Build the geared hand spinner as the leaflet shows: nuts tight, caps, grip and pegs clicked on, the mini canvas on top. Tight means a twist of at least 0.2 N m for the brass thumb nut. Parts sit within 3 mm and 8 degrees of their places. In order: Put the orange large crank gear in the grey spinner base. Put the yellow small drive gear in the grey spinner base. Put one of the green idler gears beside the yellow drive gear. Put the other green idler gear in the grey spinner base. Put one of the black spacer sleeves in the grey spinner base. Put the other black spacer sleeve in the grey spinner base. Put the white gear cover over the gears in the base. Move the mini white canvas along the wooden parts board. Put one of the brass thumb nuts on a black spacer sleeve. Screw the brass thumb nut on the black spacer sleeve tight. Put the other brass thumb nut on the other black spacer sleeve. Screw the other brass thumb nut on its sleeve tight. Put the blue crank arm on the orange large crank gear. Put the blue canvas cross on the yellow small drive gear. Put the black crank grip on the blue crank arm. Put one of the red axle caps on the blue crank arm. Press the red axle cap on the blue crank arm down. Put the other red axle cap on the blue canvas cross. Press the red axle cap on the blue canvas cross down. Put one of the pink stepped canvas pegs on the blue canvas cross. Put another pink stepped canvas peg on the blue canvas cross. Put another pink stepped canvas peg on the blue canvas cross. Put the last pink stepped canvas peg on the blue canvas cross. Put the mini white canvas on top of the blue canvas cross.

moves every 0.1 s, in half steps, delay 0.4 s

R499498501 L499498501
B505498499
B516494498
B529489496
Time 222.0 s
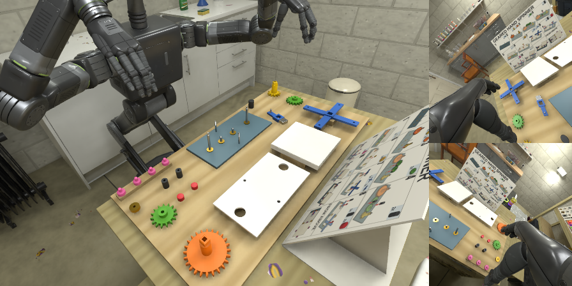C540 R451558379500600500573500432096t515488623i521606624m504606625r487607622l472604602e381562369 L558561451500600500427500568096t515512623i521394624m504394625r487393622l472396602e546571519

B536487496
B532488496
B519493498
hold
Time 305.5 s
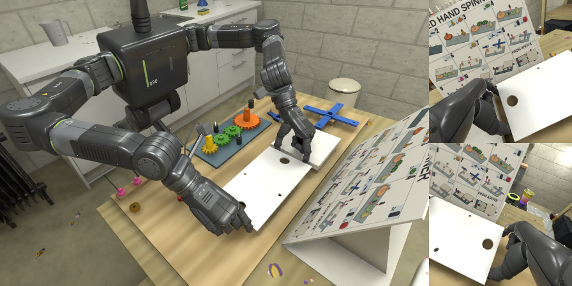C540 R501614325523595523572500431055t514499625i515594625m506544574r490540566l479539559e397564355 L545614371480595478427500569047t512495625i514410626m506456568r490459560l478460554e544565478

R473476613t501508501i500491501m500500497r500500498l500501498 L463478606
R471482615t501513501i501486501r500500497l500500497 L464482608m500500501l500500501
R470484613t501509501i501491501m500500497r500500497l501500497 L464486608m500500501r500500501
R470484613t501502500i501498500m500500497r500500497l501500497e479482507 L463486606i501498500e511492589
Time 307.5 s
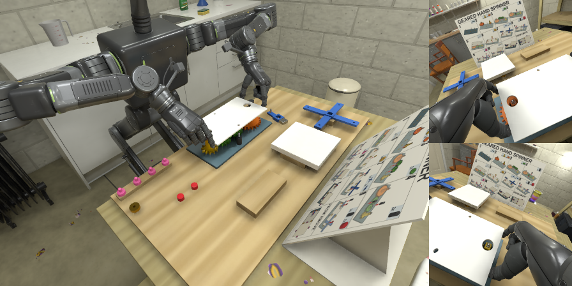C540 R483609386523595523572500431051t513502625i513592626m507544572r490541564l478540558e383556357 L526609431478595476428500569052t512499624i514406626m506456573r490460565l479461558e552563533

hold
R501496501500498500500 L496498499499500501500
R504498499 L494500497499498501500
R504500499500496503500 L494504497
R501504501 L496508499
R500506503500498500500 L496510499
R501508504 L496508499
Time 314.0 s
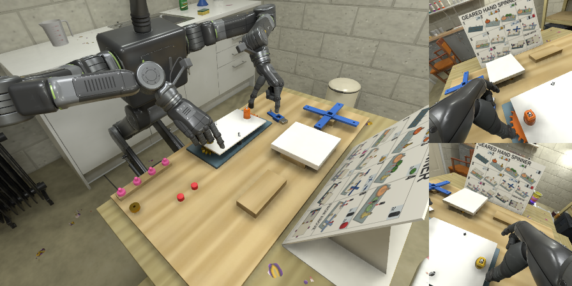C540 R494603380522594525571502430061t515495625i515599625m506544574r490541565l479539560e394552357 L541609426476594475425498566061t515505625i515402625m506456574r490460566l478461559e552563532

R623500472504510499500 L596484446499490504500
R617506472503510497500 L589492450500492503500
R609514475503508497500 L580502456499494501500
R579526482 L556514468
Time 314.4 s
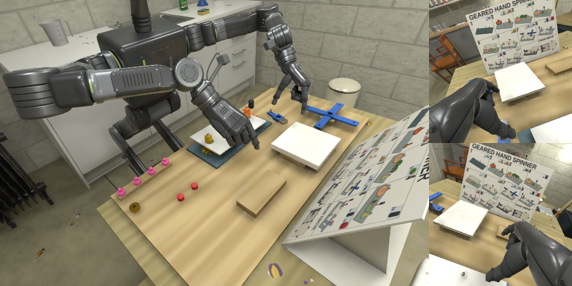C540 R518602375524593527567504426061t515495625i515599625m506544574r490541565l479539560e415551360 L560606416474593474422496563061t515505625i515402625m506456574r490460566l478461559e553562523

R544534490 L531526483
R514524494499502499500 L508518494500498500500
R500510497
hold
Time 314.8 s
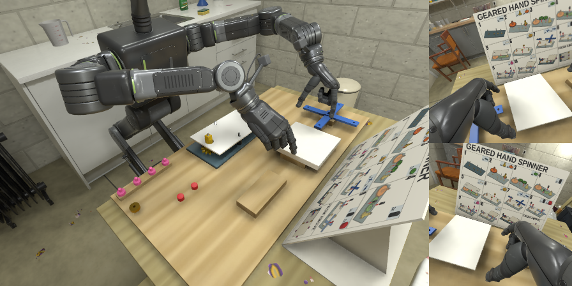C540 R540604370526592529563506422061t515495625i515599625m506544574r490541565l479539560e434556366 L576605407473592472420494559061t515505625i515402625m506456574r490460566l478461559e553564512

R497500500
hold
hold
L497498500
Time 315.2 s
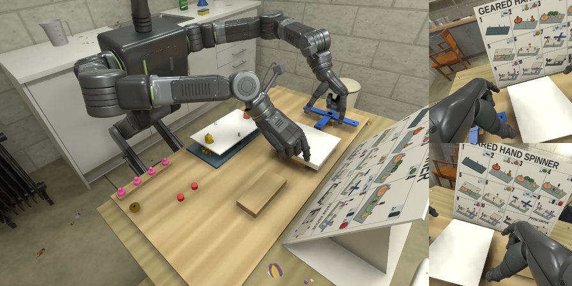C540 R544608369527592528562506422061t515495625i515599625m506544574r490541565l479539560e436557367 L579609406472592472419494558061t515505625i515402625m506456574r490460566l478461559e553565511

hold
hold
hold
hold
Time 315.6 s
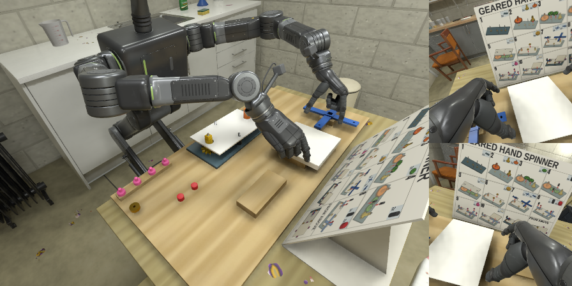C540 R544609369527592528562506422061t515495625i515599625m506544574r490541565l479539560e436558367 L579609406473592472419494558061t515505625i515402625m506456574r490460566l478461559e553565511

R496496499
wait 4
Li501499500m500500504
Lt500503499i504496499m499495522
Lt500505499i507494499m498472544
Lt500506498i507494499m499448543
Lt500505499m500446526
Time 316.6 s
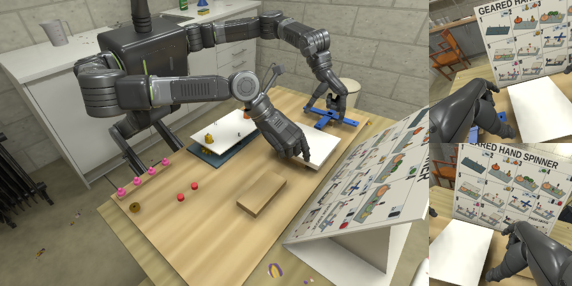C540 R544608369527592528562506422061t515495625i515599625m506544574r490541565l479539560e436558367 L579609406473592472419494558061t515505625i515402625m506457574r490460566l478461559e553565511

Lm502464506
Lm502484500
hold
hold
